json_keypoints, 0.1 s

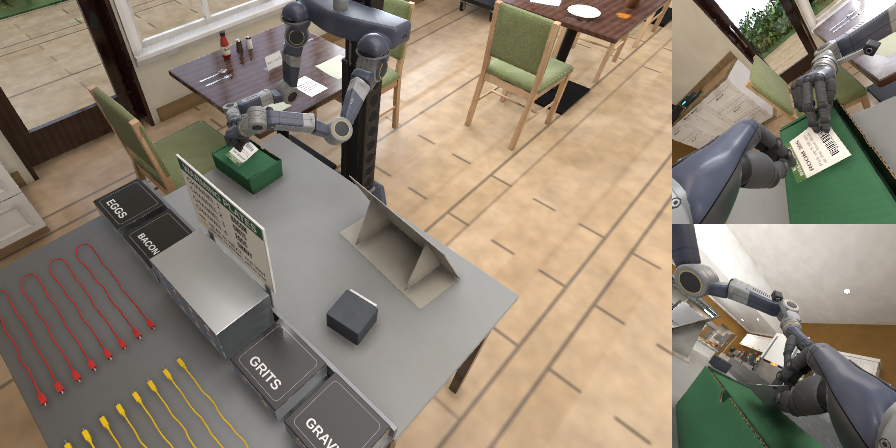R 518 -82 904, 42 79 -44, 21 39 90, 0, tips 15 41 124, 24 52 125, 6 53 125, -10 43 56, -22 42 51. L 586 -21 938, 2 -8 -100, -18 98 -8, 0, tips 15 -54 119, 24 -50 125, 5 -41 119, -10 -42 57, -22 -41 52. Base. Camera 1334 1194 2035, -49 -45 -75, -68 73 0
{"right": {"points": [467.7, -177.4, 956.9, 516.2, -86.3, 894.9, 520.3, -78.5, 912.8], "thumb": [15.0, 41.4, 124.1], "index": [24.0, 52.2, 125.0], "middle": [6.3, 52.7, 125.2], "ring": [-9.8, 43.0, 56.0], "little": [-21.9, 42.2, 50.9]}, "left": {"points": [584.0, -11.4, 1057.3, 584.3, -11.5, 936.9, 587.8, -31.2, 938.6], "thumb": [15.5, -54.3, 119.3], "index": [24.0, -49.6, 125.0], "middle": [5.2, -41.1, 118.9], "ring": [-9.7, -42.2, 57.4], "little": [-21.7, -41.4, 51.9]}, "base": [0.0, 0.0, 0.000]}

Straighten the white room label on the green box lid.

{"right": {"points": [461.7, -175.3, 956.9, 514.1, -86.1, 895.3, 518.6, -78.5, 913.3], "thumb": [15.9, 52.7, 120.1], "index": [22.4, 46.6, 122.6], "middle": [5.8, 47.5, 122.9], "ring": [-10.1, 42.7, 55.6], "little": [-21.4, 41.7, 51.2]}, "left": {"points": [590.3, -36.1, 1034.6, 587.3, -17.8, 914.6, 593.9, -54.8, 914.7], "thumb": [15.5, -29.8, 124.8], "index": [24.0, -63.7, 125.9], "middle": [6.7, -63.7, 125.3], "ring": [-9.8, -40.5, 65.0], "little": [-21.1, -40.2, 56.2]}, "base": [0.1, 0.2, 0.000]}
